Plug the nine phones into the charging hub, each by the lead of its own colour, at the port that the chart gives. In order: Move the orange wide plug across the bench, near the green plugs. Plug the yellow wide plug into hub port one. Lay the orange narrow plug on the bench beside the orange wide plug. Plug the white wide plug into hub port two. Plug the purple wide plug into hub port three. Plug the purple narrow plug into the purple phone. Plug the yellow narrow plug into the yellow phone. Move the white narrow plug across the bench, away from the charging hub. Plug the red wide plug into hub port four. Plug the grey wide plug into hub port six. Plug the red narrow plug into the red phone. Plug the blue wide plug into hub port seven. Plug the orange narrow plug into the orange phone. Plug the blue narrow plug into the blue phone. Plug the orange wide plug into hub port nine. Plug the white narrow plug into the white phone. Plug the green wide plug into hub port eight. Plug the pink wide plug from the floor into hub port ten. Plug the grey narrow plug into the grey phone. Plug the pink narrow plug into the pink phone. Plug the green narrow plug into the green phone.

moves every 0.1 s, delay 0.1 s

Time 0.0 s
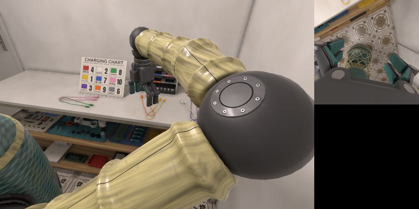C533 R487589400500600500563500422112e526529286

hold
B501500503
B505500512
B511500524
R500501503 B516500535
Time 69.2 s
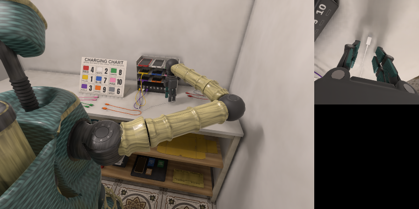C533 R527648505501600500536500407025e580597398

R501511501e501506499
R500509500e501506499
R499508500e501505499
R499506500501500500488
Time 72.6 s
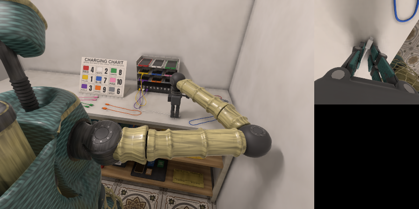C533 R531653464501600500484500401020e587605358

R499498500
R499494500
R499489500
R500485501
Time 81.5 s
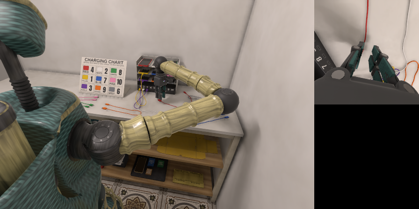C533 R509643504503600499444500417034e576594406

R500497499499467499500
R500497500499467499500
R500498500500468499500e500502500
R500498500500468499500
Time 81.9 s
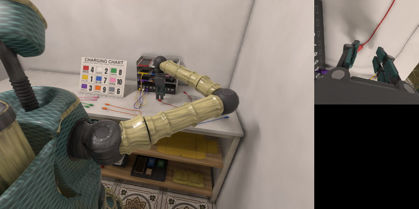C533 R509642504505600500491500400048e576594406

R500498500500467499500
R500497500501467499500
R501497500501468499500e502502496
R501497500500468499500
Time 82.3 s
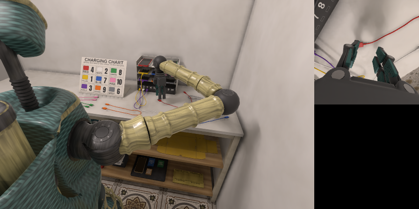C533 R509641504505600503540501408048e577594405

R500498500500467499500
R499498500501467499500
R500498500501467499500e503505495
R501500500501468499500
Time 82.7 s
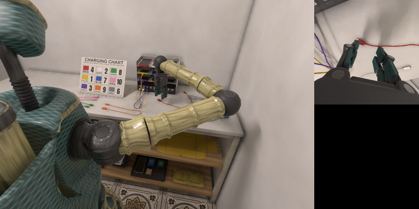C533 R510641504505600506579500439048e578595403

R500502500501467500500
R499502499501467500500
R499503499501468500500
R500504500501470500500
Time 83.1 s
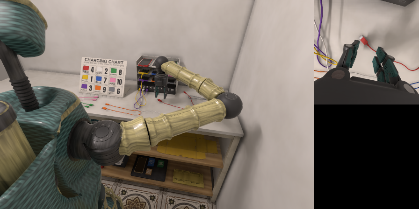C533 R510641504501600509599500484048e579597401

R500508500501481500500
R500511500
R500508499e501507499
hold
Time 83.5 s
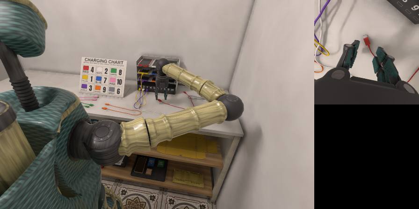C533 R510645504499599510600500507048e580599399

hold
hold
R501501501500487499487
R503503502500476499500
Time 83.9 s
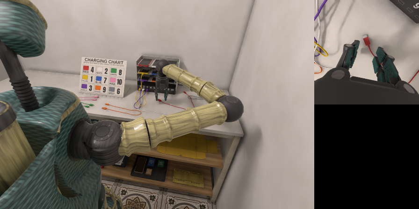C533 R510645503499599510600500509048e580599399

R503505502500475500500
R502506502500478500500
R501508501500484500500
R501510501500490500500
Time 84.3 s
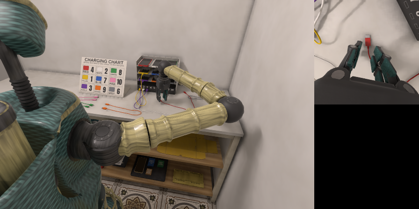C533 R511648504496599509590500543035e580600399

R500510500
R499509500500499500500
R499507500
R499506500500500500485
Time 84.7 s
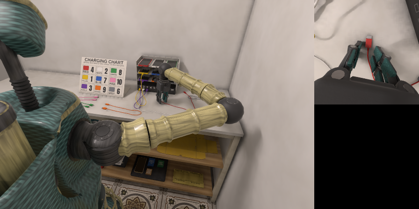C533 R512652504495599509587500549035e580601399

R498503499
R497502499500500500490
R498502500500500500489
R498502500
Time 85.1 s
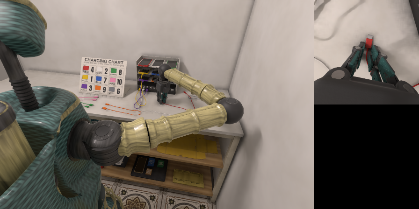C533 R511653504495600509587500549025e580601399

R499502500
hold
hold
R500500500500500500495
R499492502
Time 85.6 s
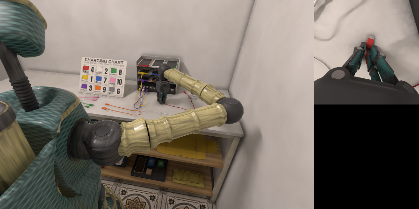C533 R511653504495599509587500549015e580601399

R497482504500502500490e498498505
R491479508501506500500
R485484512501510500500
R476489518502516501500
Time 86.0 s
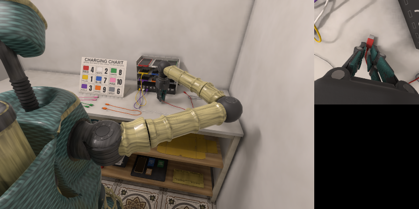C533 R509646507495599510590500544015e578599403

R468494524503522501500
R466497527503525501500
R468498527503524501500
R476502524503519500500
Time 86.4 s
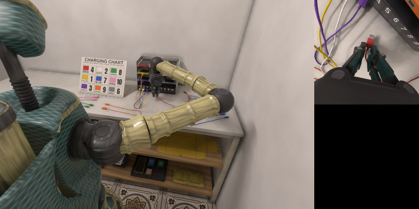C533 R496644518498599514599500512015e571595418

R484507521503513500500e487504522
R492512517502507500500e492507514
R498513513
R499507507
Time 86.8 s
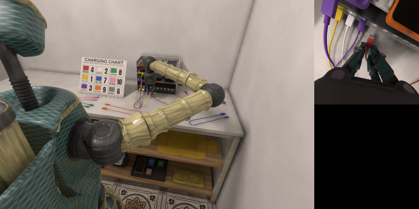C533 R491648527501599517600500495015e567597425

hold
hold
hold
hold
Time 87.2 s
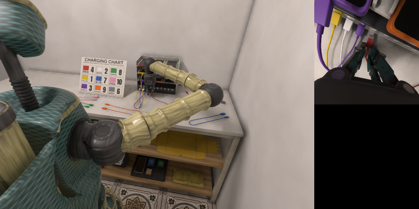C533 R490649528501598517600500495015e567597426

hold
hold
hold
hold
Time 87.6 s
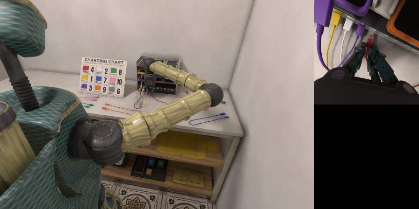C533 R490649528501598517600500495015e567597426

R499500501
R499500504
R498501506
R498501506
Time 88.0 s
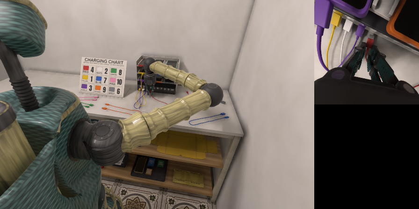C533 R490649529501599517600500495015e566597427

R499500505
R500499505500502500500
R499499505500505500500
R498500506501506500500
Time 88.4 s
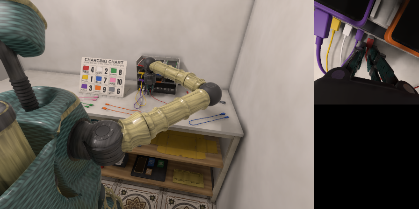C533 R490649531501599517600500493015e565597428

R498500507501506500500
R499500508501504500500
R500500508
R500500500500500500500
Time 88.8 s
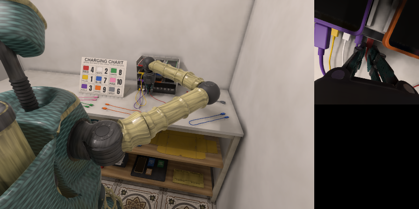C533 R489649533502599516599500486015e564596430

R500500500501500500500
hold
hold
hold
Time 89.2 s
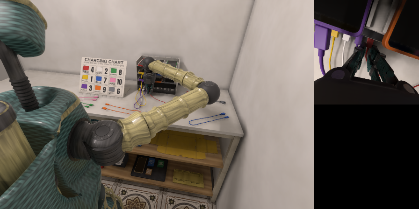C533 R489649533502599516599500486015e564596430

hold
R499500501500500500515
R499500501501500500505
R499500500
R499497499
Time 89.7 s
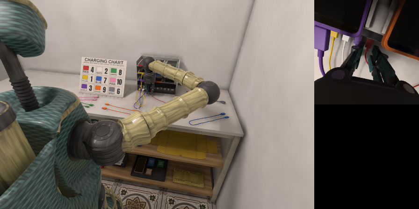C533 R489649533502598517599500486020e564596430

R499493497
R499488495
R499484493500500500528
R503481490
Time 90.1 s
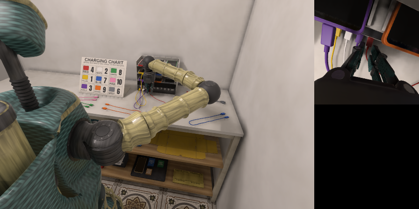C533 R489646531502598517599500486020e565594428

R509480486499500500500
R521479484
R533478485498500500500
R543481486497500500500e516501474
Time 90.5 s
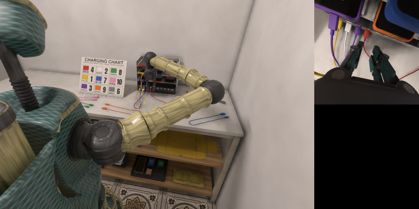C533 R496637525502599517599500486048e569591420

R546487489497500500500
R548497492497500500500
R548504493497500500500
R548507492497500500500
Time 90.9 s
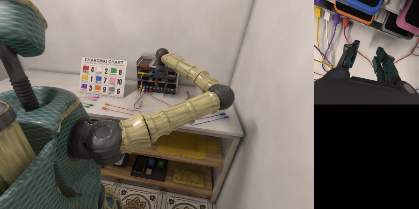C533 R516633520501599512599501486048e575593408

R548504489497500500500
R548501491497500500500e509507481
R546500498497500499500e506506487
R543503510497500499500e500503501
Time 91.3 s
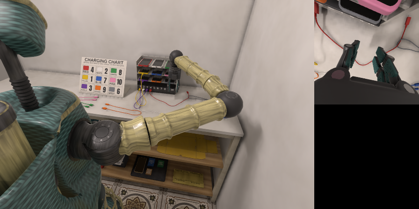C533 R537635515500600508599501487048e579596400

R539504522497500500500
R535507530497500500500
R531510536498500499500
R526513535498500499500
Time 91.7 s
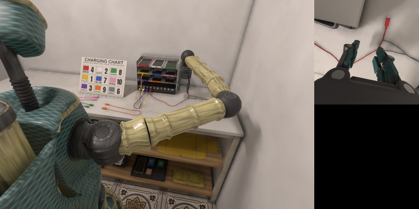C533 R554637525499600503599501487048e576596408

R520515532
R513516524
R507515514
R502510506
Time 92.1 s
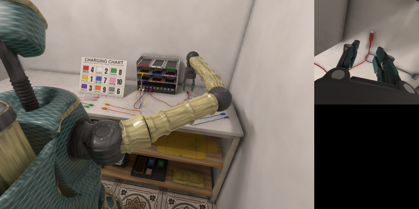C533 R563644536499600501599501487048e572597416

R499504502
R498500501
hold
R500499500
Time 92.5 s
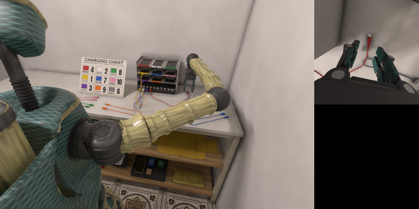C533 R563646537500600502599500487048e572597417

R505495497500504500500
R513489494500509500500
R523483489501517499500
R530481485501526499500e508497485
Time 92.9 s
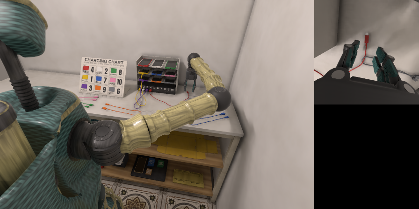C533 R568643536500600502597500477048e573596414

R532483484501531500500e508499484
R532486485501532500500e508500483
R532490485501532499500
R530495486501532498500
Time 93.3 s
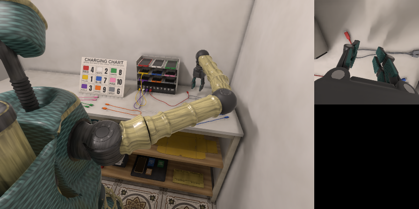C533 R582636528502600503577501436048e577595406

R529499487501533498500
R529500488501533498500
R530500486501532498500
R531501484500532498500
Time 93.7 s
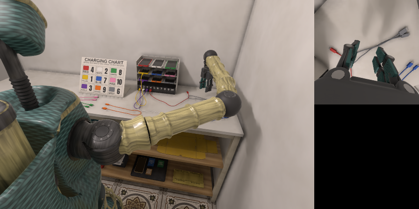C533 R595636522506600503537500407048e579595401

R532502483500533498500
R533504484500532498500
R533508483500529498500e503506491
R529514485500523499500e503508492
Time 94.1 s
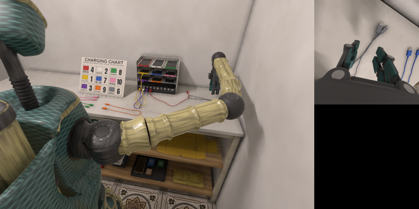C533 R609638515509600499488500401048e580596398

R521517490500515499500e503509496
R510515495500507499500e502506498
R503511497e501502497
Re501502499
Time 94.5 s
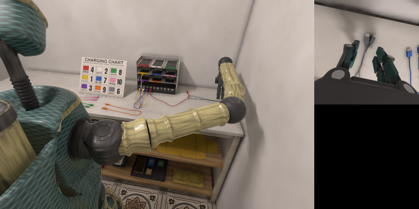C533 R617646510509600497469500405048e581599396

hold
R496498500
hold
hold
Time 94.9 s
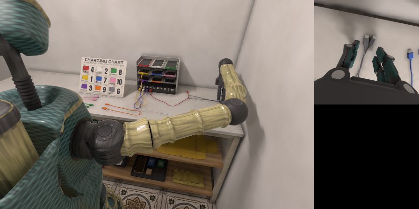C533 R618646510509600497470500405048e581598396

hold
R497499500
hold
hold
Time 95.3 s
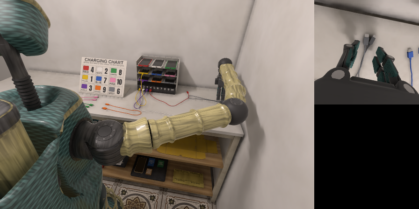C533 R616645510510599497470500405048e581598396

hold
hold
R494505502500500502468
R487508504501499504500
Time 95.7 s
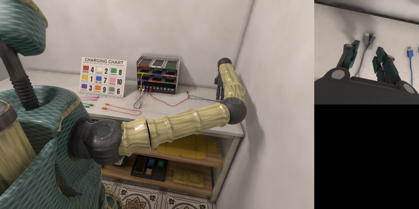C533 R616645510509600497470500405047e581599396

R484510504501498504500
R484509503501498504500
R482508504501498504500
R482507505501499504500
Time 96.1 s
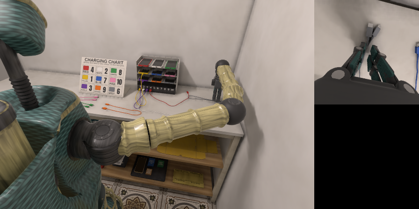C533 R609649513503600499472500404016e581600396

R488507504501499503500
R495507501
R498507499
R499506500
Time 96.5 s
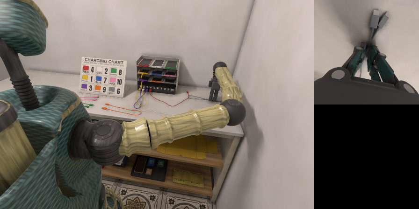C533 R605653514500600500473500404016e581601396

R499504500
hold
hold
R500501500
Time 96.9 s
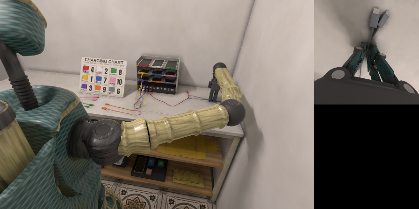C533 R605654514500600500473500404016e581601396

R500499500500500500492
R500499500500500500492
R500498500500500500489
hold
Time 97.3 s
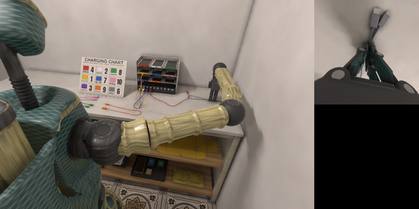C533 R605654514500600500473500404005e581601396

hold
hold
R499498501
R499496504
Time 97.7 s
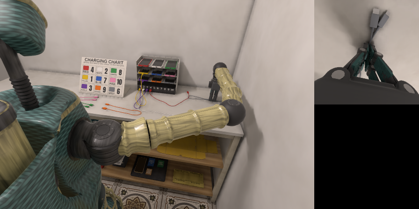C533 R606653514500600500473500404003e581601396

R500494507
R500495513500498500500
R501497518500495499500
R501500520500493499500
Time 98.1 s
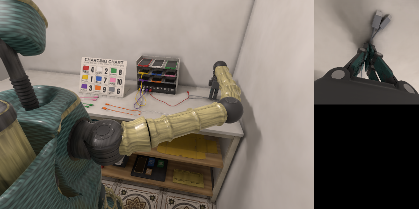C533 R606652519500600500477500403003e579600403

R501501517500493499500
R501502513501495500500
R501503509501497500500
hold
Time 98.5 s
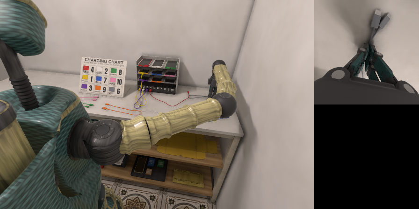C533 R607653525500600500485500401003e576600409

hold
hold
hold
hold
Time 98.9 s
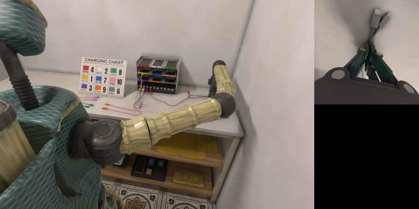C533 R608653526500600500485500401003e576600409

hold
R500499500
R501500500
R501500500
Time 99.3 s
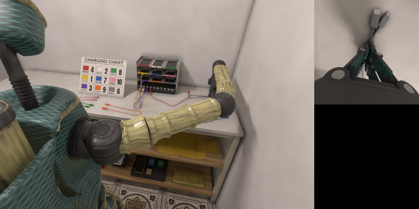C533 R608653526500600500485500401003e576600409

hold
hold
hold
hold
